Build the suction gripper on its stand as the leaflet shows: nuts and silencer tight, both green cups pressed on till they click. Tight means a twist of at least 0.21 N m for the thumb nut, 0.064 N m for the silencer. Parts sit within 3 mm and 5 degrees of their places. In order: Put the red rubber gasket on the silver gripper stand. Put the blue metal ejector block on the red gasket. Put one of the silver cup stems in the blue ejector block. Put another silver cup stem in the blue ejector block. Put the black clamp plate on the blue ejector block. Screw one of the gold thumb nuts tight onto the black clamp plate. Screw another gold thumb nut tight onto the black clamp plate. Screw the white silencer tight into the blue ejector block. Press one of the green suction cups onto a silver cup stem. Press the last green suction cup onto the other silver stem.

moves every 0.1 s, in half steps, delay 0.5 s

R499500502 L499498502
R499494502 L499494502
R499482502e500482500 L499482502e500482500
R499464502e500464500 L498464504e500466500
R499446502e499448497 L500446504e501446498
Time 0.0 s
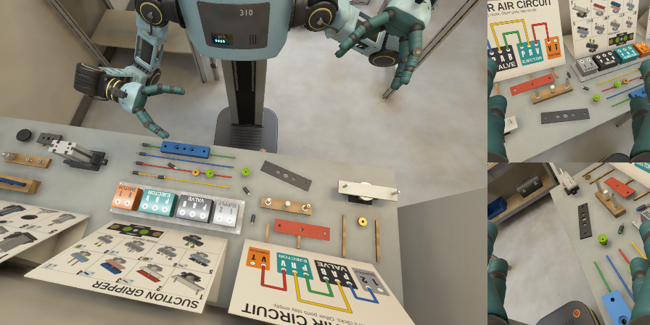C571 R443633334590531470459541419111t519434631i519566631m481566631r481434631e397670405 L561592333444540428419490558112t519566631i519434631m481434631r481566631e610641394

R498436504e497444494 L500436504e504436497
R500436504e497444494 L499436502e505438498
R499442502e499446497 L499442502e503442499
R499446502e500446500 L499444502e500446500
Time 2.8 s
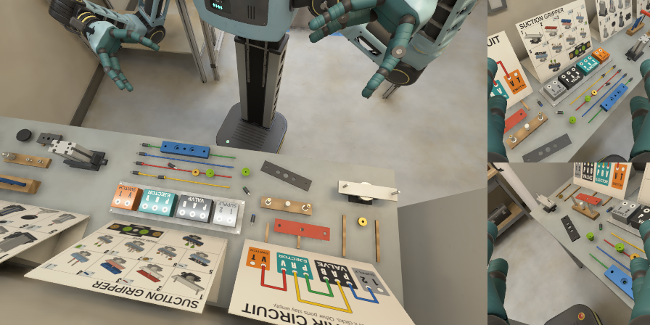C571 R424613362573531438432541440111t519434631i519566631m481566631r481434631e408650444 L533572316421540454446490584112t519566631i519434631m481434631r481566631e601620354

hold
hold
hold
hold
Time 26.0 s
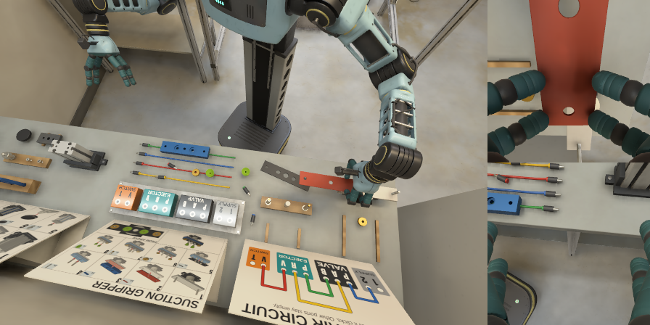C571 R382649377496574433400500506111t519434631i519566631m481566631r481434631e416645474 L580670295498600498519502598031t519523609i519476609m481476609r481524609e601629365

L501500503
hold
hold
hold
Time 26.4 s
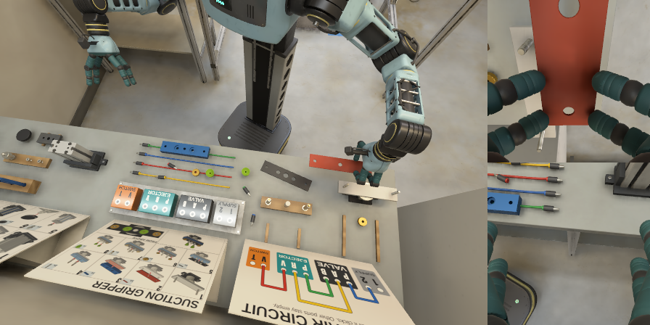C571 R382649378496574433400500507111t519434631i519566631m481566631r481434631e415645474 L585670303500600500519500598031t519523609i519476609m481476609r481524609e603628375

L513504493
L527506483
L545510472
L554510468
L558512463
L560512464
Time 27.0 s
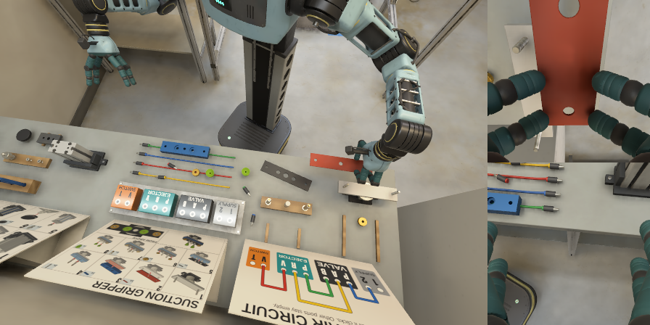C571 R382649377496574433400500507111t519434631i519566631m481566631r481434631e415645474 L586670302500600500519500598031t519523609i519476609m481476609r481524609e604628375

L561512463
L561512463499498497500
L561512463
L558512463
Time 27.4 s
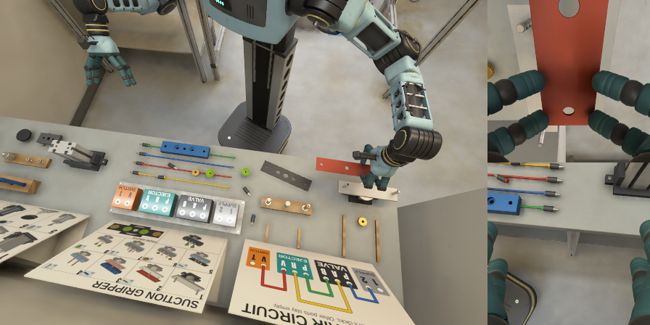C571 R382649377496574433400500507111t519434631i519566631m481566631r481434631e416645474 L594673297500600501519499598031t519523609i519476609m481476609r481524609e604627372

L554512468
L544512474
L529516484
L515518492
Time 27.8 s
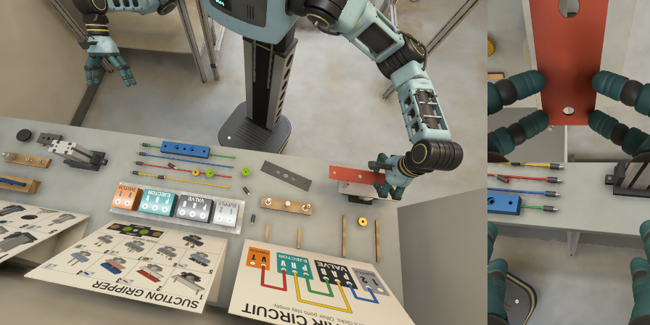C571 R382649377496574433400500507111t519434631i519566631m481566631r481434631e416645474 L604675290500600501518499598031t519523609i519476609m481476609r481524609e604624366

L505514498
hold
hold
hold
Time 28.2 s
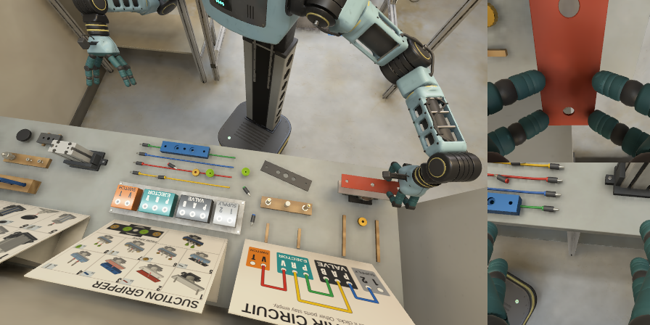C571 R382649377496574433400500507111t519434631i519566631m481566631r481434631e416645474 L612678285500600501518499598031t519523609i519476609m481476609r481524609e604622361

L501504503
L501508503
L501512503
L499514502
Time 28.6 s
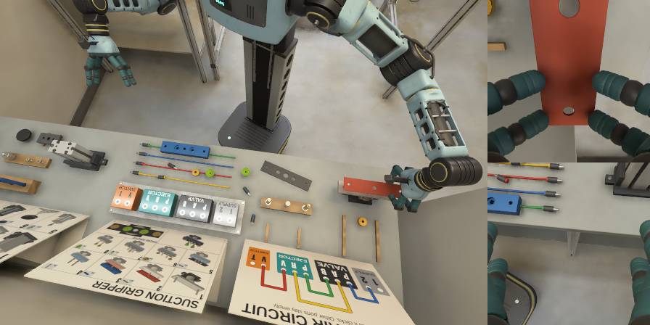C571 R382649377496574433400500507111t519434631i519566631m481566631r481434631e415645474 L613680285501600501518499598031t519523609i519476609m481476609r481524609e603622360

L499522502m500507496r500495498
L499530502
L501534503
L501534503e498502499
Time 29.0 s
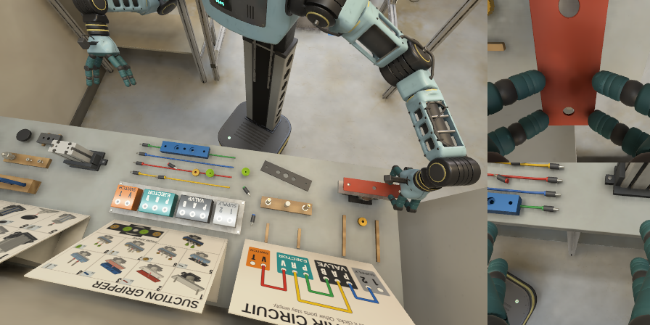C571 R382649377496574433400500507111t519434631i519566631m481566631r481434631e415645474 L613681285501600501518499598031t519523609i519476609m481476609r481524609e603623360

L501528503
L501520503
L501512503
hold
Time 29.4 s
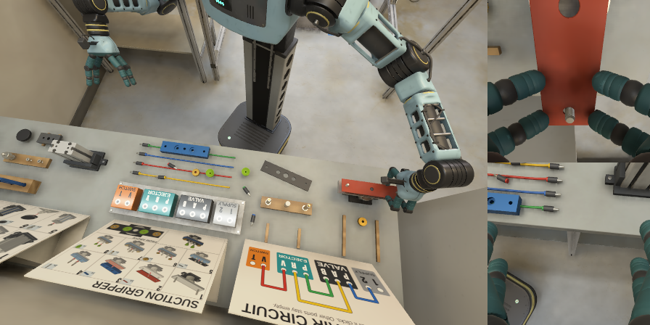C571 R382649377496574433400500507111t519434631i519566631m481566631r481434631e415645474 L613686285501600501518499598031t519523609i519476609m481477609r481524609e603624360

hold
hold
Lt500497500i500504500m500505499r500496500
Lt500507512i500495512m500496512r500506512
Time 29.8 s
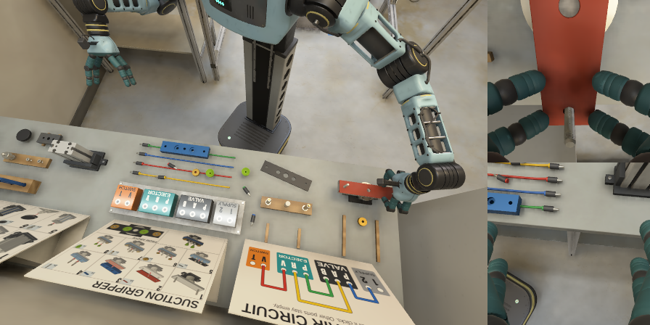C571 R382649377496574433400500507111t519434631i519566631m481566631r481434631e415645474 L613690285501600501518499598031t519523609i519476609m481477609r481524609e602624359

Lt500523520i500475521m500475521r500525521
Lt500542519i500462521m500462521r500537520
Lt500539514i500466513m500466513r500537514
Lt500521504
Lr500509501
Lt500503500i500494500m500493500r500507500
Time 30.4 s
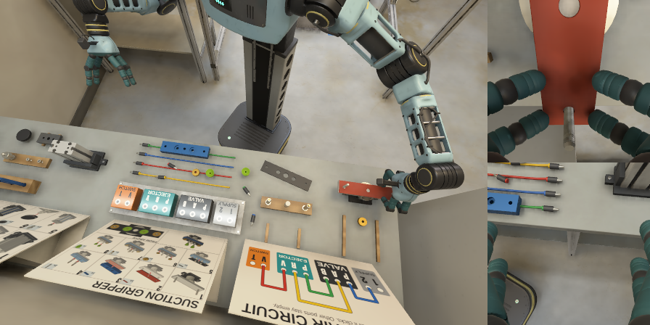C571 R382649378496574433400500507111t519434631i519566631m481566631r481434631e415645474 L612688285501600500518500598037t519525617i519472619m481472619r481525618e602624359

Li500495499
L499476502t500490499i500510499m500511499r500490499
L497440501i500511500m500511500r500489500
L484416505t500489499i500511499m500510499r500490499
